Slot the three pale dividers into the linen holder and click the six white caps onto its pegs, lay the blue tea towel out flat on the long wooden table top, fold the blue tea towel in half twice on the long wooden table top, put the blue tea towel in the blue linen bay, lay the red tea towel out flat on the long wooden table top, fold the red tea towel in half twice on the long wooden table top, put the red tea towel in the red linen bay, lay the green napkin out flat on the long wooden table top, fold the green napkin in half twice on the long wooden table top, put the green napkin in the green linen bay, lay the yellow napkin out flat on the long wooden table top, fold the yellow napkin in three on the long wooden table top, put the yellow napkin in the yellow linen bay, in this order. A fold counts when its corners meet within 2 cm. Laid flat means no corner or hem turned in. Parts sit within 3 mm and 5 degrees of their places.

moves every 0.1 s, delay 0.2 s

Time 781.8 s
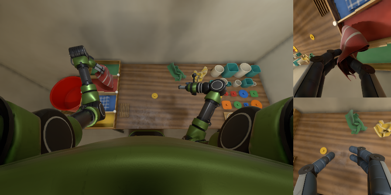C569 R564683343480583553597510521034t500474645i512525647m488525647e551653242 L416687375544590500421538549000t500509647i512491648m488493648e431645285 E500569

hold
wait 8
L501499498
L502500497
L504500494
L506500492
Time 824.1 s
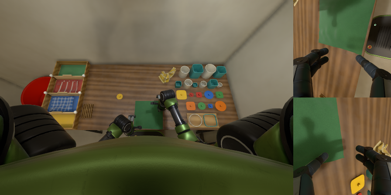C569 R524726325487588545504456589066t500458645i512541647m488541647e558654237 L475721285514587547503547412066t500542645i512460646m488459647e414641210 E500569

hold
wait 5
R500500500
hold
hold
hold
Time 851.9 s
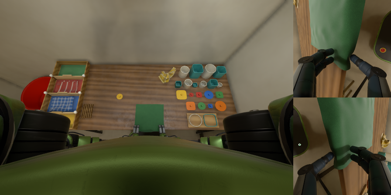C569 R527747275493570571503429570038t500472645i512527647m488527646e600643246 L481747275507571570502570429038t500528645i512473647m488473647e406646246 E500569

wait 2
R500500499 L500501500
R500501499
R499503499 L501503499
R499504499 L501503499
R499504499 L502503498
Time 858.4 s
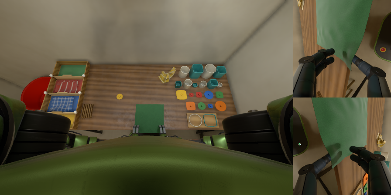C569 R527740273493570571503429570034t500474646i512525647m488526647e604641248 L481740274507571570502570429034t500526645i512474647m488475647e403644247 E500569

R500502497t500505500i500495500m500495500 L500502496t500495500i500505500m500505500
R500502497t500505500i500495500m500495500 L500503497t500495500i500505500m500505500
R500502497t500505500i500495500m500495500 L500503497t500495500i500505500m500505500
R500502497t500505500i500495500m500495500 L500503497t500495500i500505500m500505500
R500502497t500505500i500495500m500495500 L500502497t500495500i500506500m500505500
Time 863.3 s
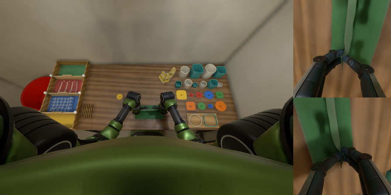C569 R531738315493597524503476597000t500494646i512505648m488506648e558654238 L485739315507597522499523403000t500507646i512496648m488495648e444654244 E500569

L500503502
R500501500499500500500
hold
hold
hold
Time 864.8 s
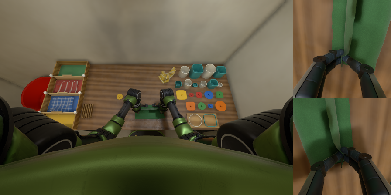C569 R531740317493598518503482598000t500494646i512505648m488506648e556654246 L485741317507598517499517401000t500507646i512496648m488494648e447654251 E500569

R500498508t500486499i500516499m500517499 L500497509t500517499i500483498m500482499
R500498511t500480500i500519499m500519500 L500497512t500519500i500481499m500482500
R500497513t500486500m500513500 L500497514i500485500
R500497515t500492500 L500498515t500506500i500492500
R500497516 L500498516
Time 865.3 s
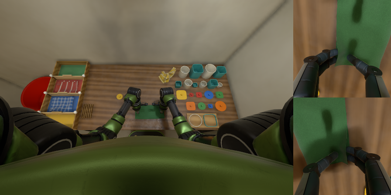C569 R531740320493598518503482598025t500479646i512520647m488521647e556654248 L486741320507598517499517401026t500523646i512480646m488479647e448654253 E500569

R500497516 L500497517
R500496516 L500495516
R500492513502500500500 L500491513502500500500
R500487509503500500500 L500486510503500500500
R500482504504500500500 L500482504504500500500
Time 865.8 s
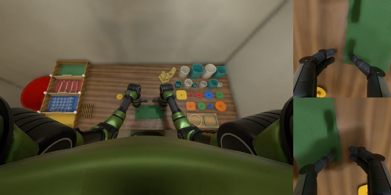C569 R531739326493598518503482598034t500474646i512525646m488525646e554654253 L486740327507598517499517401034t500526646i512475646m488475647e450654259 E500569

R500479500505500500500 L500479499505500500500
R500481498505500500500 L500481497505500500500
R500485498504500500500 L500484497
R500490498
hold
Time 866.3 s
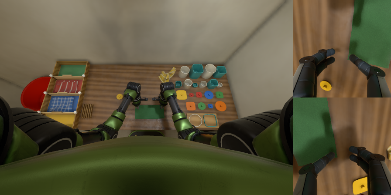C569 R532732328493597523503477597034t500474646i512525646m488525646e555654251 L486733328508597522499522403034t500526646i512475646m488475647e449654256 E500569

L500498499501500500500
hold
hold
hold
hold
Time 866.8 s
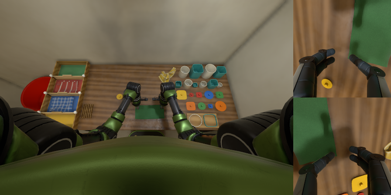C569 R532731328493597525503475597034t500474646i512525646m488525646e555654249 L486731328508597524499524403034t500526646i512475646m488475647e449654254 E500569

hold
R505500495t500492500i500508500m500509500 L502500497500502501500t500508500i500492500m500492500
R511500489501500500500t500489500i500511500m500511500 L504500494499505501500t500517500i500484500m500483500
R521500479502500500500 L507501489499510502500t500524500i500476500m500476500
R529499470503500501500 L510501485499515502500t500526500i500473500m500473500
R536499461504500501500 L513502481499519502500t500524500i500476500m500475500
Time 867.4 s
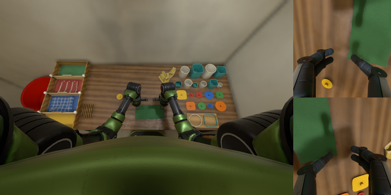C569 R533731327493597525503475597045t500468646i512530647m488531647e556654248 L486731328507597523497524403047t500533646i512469647m488469647e449654254 E500569

R538499454505500501500 L514502479499521503500t500524499i500479500m500474499
R533500448506500500500 L515503478498522503500t500516500
R527501444508501499500 L515503478498523503500t500510499i500488499
R517501441509501499500 L515503481497523503500
R511501442509501499500 L515503484497523504500i500496500
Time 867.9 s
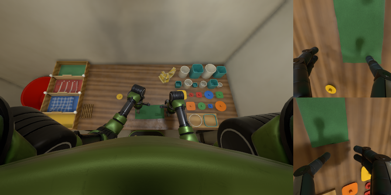C569 R545731313492595530503470595055t500463646i512536646m488536646e557653229 L491732321509598520473522406122t500570646i512433647m488429647e449654253 E500569

R506501451508500499500 L516504487497523504500t500501500
R503501463506500499500 L516505490496523505500
R501500478 L517505492496523505500
R500500489 L517505494496522505500
L516505494496522505500
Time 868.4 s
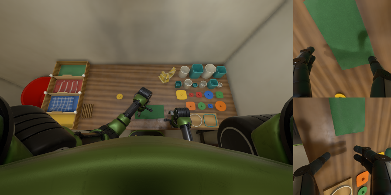C569 R548731294493591540502460592055t500463646i512536646m488536646e558645207 L494734315509599514446516417126t500574645i512427647m488426646e450654255 E500569

L516504495496522505500
L516504494496523505500
L516504494496523505500
L515505494496522505500
L514506495496520504500
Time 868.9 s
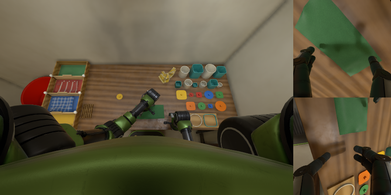C569 R549731290494591541503459591055t500463646i512536646m488536646e559644203 L503736312505600506422508438126t500574645i512427647m488426646e457653260 E500569

L511507496497515504500
L507508497498511503500
L504509498
L501510499
L500510499
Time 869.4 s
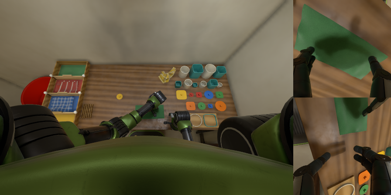C569 R547731291493591541502459591055t500463646i512536646m488536646e558644204 L505738311500600500410500457126t500574645i512427647m488426646e462651264 E500569

L500510500
L500508499
L500506499
hold
hold
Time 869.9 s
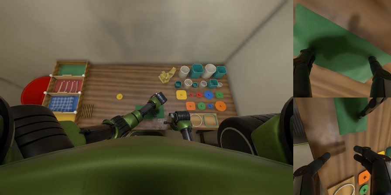C569 R547731291493591541502459591055t500463646i512536646m488536646e558644204 L506742311499600500409499460126t500574645i512427647m488426646e464650265 E500569

hold
L499500500
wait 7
R499499499 L499500499500499500500
L499500498500497500500
L499500497500494500500
R499500499 L499500496500490500500
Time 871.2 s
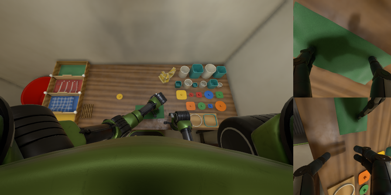C569 R547731291493591541502459591055t500463646i512536646m488536646e558644204 L506743311499600500409500459126t500574645i512427647m488426646e465650266 E500569

L498500495500487500500m500501500
L498500495500484500500
L497500495500483500500
L498500494500482500500
L497500493499482500500
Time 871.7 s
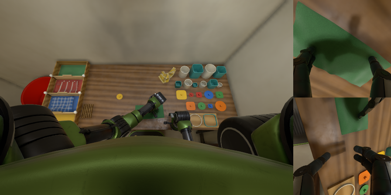C569 R547731291493591541502459591055t500463646i512536646m488536646e558644204 L506743310500600500415500448126t500574645i512427647m488427646e464650265 E500569

L498500493499482500500i500501499
L497500494500483500500
L498500495500484500500
L498500496500486500500
L498500497500490500500i500499501
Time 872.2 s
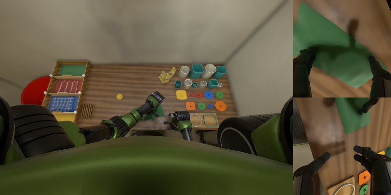C569 R547731291493591541502459591055t500463646i512536646m488536646e558644204 L505743307500600500429500429126t500574645i512428646m488427646e462651265 E500569

L499500498500494500500
L499500498
Lm500501501
Li500501500
hold
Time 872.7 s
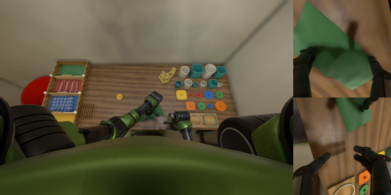C569 R547731291493591541502459591055t500463646i512536646m488536646e558644204 L505743306500600500439500421126t500574645i512426647m488427646e461651264 E500569

hold
L499497500
L499494500
L498491501500501500500
L498489502500504500500
L497491504500510500500
L497495506500515500500
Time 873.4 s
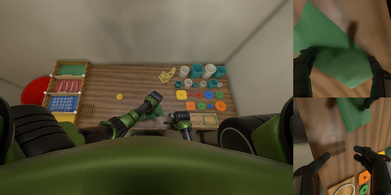C569 R547731291493591541502459591055t500463646i512536646m488536646e558644204 L504742306500600500439500421126t500574645i512427647m488427647e460651264 E500569

L496498507501519500500
L495499508501520500500
L495501507501519500500
L496503506501516500500
L497506504
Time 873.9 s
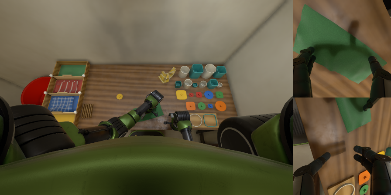C569 R547731291493591541502459591055t500463646i512536646m488536646e558644204 L503740309500600500426500433126t500574645i512427647m488427647e460651263 E500569

L499508502
L499508500
L499507500500501500500
L499505499
hold
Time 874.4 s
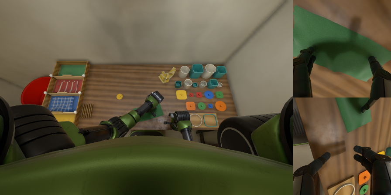C569 R547731291493591541502459591055t500463646i512536646m488536646e558644204 L502742311500600501417501444126t500574645i512427647m488427647e461651264 E500569

hold
Lm500500499
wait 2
L499501499500499500500
L499500498500498500500
L499500498500495500500
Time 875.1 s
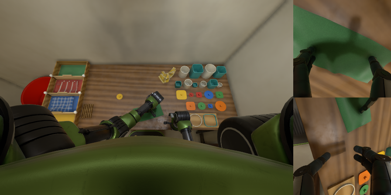C569 R547731291493591541502459591055t500463646i512536646m488536646e558644204 L502743311500600501417500445126t500574645i512427647m488427646e462651265 E500569

L499500497501493500500m500500501
L499500496501491500500
L499500495500489500500
L499500495500489500500t500499500
L499500495500490499500
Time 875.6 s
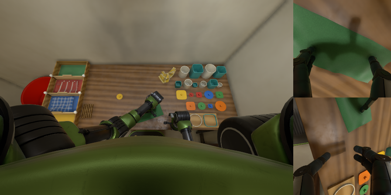C569 R547731291493591541502459591055t500463646i512536646m488536646e558644204 L502743310499600501421500438126t500574645i512427647m488426647e461651264 E500569

L499500496500492499500m500501500
L499500497500494499500
L499500498500496500500
hold
hold
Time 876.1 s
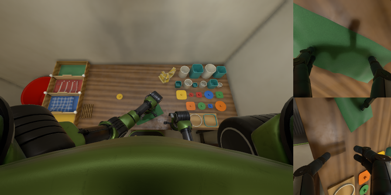C569 R547731291493591541502459591055t500463646i512536646m488536646e558644204 L502743309500600501429500430126t500574645i512427647m488427647e460651264 E500569

L500500500
hold
Lt500500501
hold
L500500499500498500500
L499500498500496500500
L499501497500492499500
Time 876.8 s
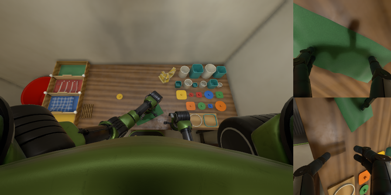C569 R547731291493591541502459591055t500463646i512536646m488536646e558644204 L502743309499600501430500429126t500574646i512427647m488427647e460651264 E500569

L499501496501488499500
L499501494501485499500
L499501493501483499500t500499500
L499501493500483499500
L499501493500482499500t500499500
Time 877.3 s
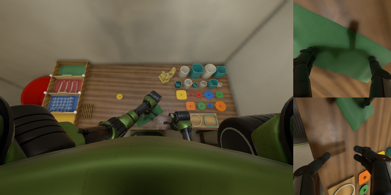C569 R547731291493591541502459591055t500463646i512536646m488536646e558644204 L502743307499600501439500420126t500575646i512427647m488427647e460651264 E500569

L500501493500482499500t500499500
L500501492500482500500
L499500492500482500500
L499500492501482500500
L499500492501482499500t500499500
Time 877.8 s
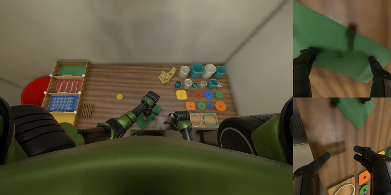C569 R547731291493591541502459591055t500463646i512536646m488536646e558644204 L502743305499600501459500409126t500574645i512427647m488427647e457652262 E500569

L499500492501482499500
L500500493500482499500
L500500493500482499500
L500501494500482499500
L500501493500482500500
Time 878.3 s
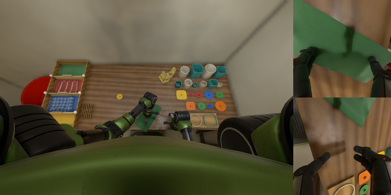C569 R547731291493591541502459591055t500463646i512536646m488536646e558644204 L502743302499600501482501402126t500574645i512427647m488427647e454653259 E500569

L500500493501482500500
L499500493501482500500
L499500493500482499500t500500501
L499500494500484499500
L499500495500487499500
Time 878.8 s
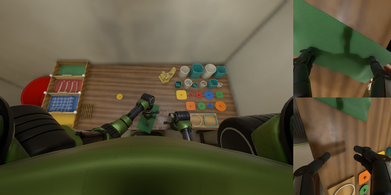C569 R547731291493591541502459591055t500463646i512536646m488536646e558644204 L502743300499600501506501400126t500574645i512427647m488427647e451654256 E500569

L499500496501490500500
L500500498t500499500
hold
hold
hold
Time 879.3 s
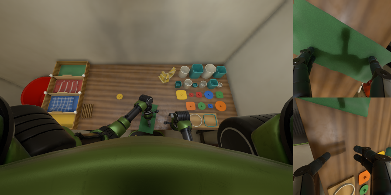C569 R547731291493591541502459591055t500463646i512536646m488536646e558644204 L502743299500600501521501402126t500574646i512427647m488427647e449654253 E500569

hold
L499501499500498500500
L499500499500496500500
L498500498500493500500
L498500498501491500500
L498500498501489500500
L498500498501488499500
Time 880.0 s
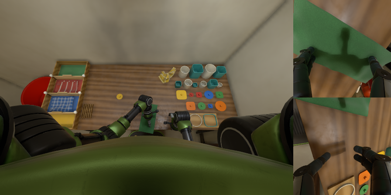C569 R547731291493591541502459591055t500463646i512536646m488536646e558644204 L502743298500600500525501403126t500574646i512427647m488427647e448654253 E500569

L498500499500490500500
L498501499500492500500
L499501499500495500500
hold
hold
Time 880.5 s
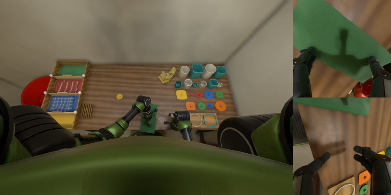C569 R547731291493591541502459591055t500463646i512536646m488536646e558644204 L501743298500600501538501407126t500574646i512427647m488427647e447654250 E500569

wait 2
L499501499500499500500
L499501498500498500500
L498501497500496500500
L498501496500495500500
L498501496
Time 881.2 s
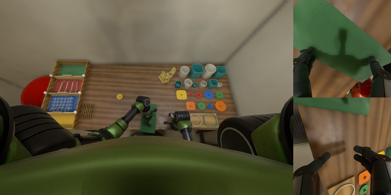C569 R547731291493591541502459591055t500463646i512536646m488536646e558644204 L501743298500600500540500408126t500574646i512427647m488427647e446654250 E500569

L499501496500497500500
hold
hold
hold
R498500498t500497500i500503500m500503500 L499497499
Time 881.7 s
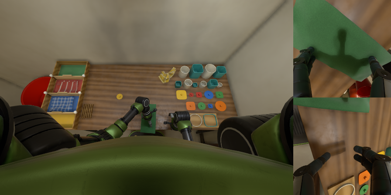C569 R547731291493591541502459591055t500463646i512536646m488536646e558644204 L500743297500600500545500410126t500574646i512427646m488427646e445654249 E500569

R495500496501499501500 L499493499
R493499492502498502500m500503500 L499487498501501500500
R491499490502497503500 L499484498501502499500
R493499491 L499487497
L499492498501501499500
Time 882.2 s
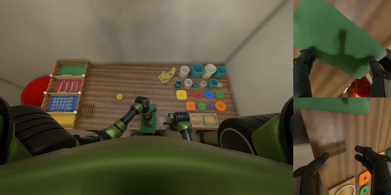C569 R546731290492590542501458591060t500461646i512538646m488538646e559643203 L500741296500600500544500410126t500574646i512427647m488427647e445654247 E500569

hold
hold
hold
hold
R494500496501499502500 L496497494503505498500t500492500i500509500m500509500
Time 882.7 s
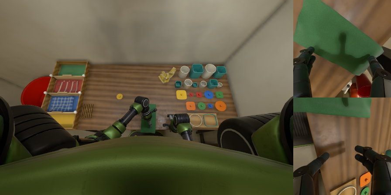C569 R545731288489590542500457590061t500460646i512538646m488539646e560642201 L500739296501600501543501410126t500574646i512427647m488427647e443654246 E500569

R488500492501498504500 L493494488507510495500t500488500i500512500m500512500
R483500489502497506500 L490492482510514493500i500511500m500511500
R481499488502497506500 L488492479512516491500t500490499i500511499m500511499
R481499488502497506500 L487492478513517491500t500489500i500511500m500511500
R481499489502497507500 L487493478514518491500t500489500i500511500m500512500
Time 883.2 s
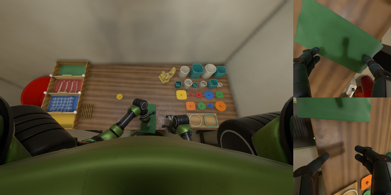C569 R543731285486589544502456590061t500460646i512538646m488539646e562641199 L500737293506600508533505406106t500562646i512439647m488439647e441654242 E500569

R481500489502497507500 L487493479514518491500t500488500i500512500m500512500
R481500489502497507500 L487494479513518491500t500489500i500512500m500512500
R481500488502496507500 L487494479513518490500t500495500i500504500m500501500
R480500487502496507500 L488494478514518490500t500493500i500505500m500506500
R476502484503495509500 L490497476515515490500t500497500m500503500
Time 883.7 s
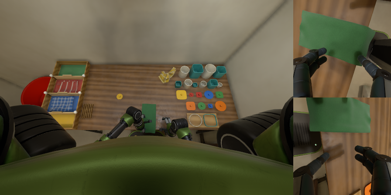C569 R534731282476586545501454589061t500460646i512538646m488539646e568639198 L494734285522595522513519403072t500545646i512457647m488457647e429651228 E500569

R471505480503494510500 L492501474516513490500t500494500i500505500m500505500
R467509477504493512500 L495505472518510489500t500485498i500513499m500512499
R465511476505492513500 L497509471519508488500t500496500i500503500m500503500
R467515477507493512500 L498512473519506489500t500503500i500498500m500499500
R471518480508494510500 L499516476519505490500
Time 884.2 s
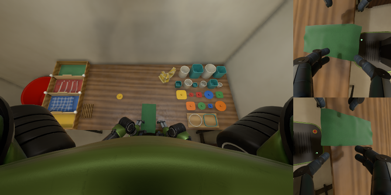C569 R523733276462580546500450587061t500460646i512538646m488539646e580637200 L491734276539585535499539408052t500534645i512465646m488465646e416645217 E500569

R478523485511496507500 L499521483517503494500i500497500
R485525491513497505500 L500524490516502496500
R491525496513498503500 L500525497514501497500
R495522499512499502500 L501522501513501498500
R497517503510499501500 L501517505510501499500
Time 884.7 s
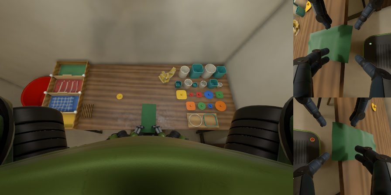C569 R514740270452569554500439579061t500460646i512538646m488539646e601638222 L491741269549570552499560420062t500540646i512461647m488461647e399640229 E500569

R498512507507500501500 L501511507508500499500
R500507510 L501507510
R500503512 L501503512
R500502514501500500500 L501501514
R500501515 L500501515
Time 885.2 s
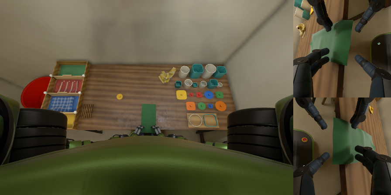C569 R514746271451562561502431572061t500460646i512538646m488539646e603641233 L493747271551563559499569427062t500540646i512461647m488461647e400642240 E500569

R500500513 L500500514
R500500510 L500500511
L499500507
R500500504 L500500504
hold
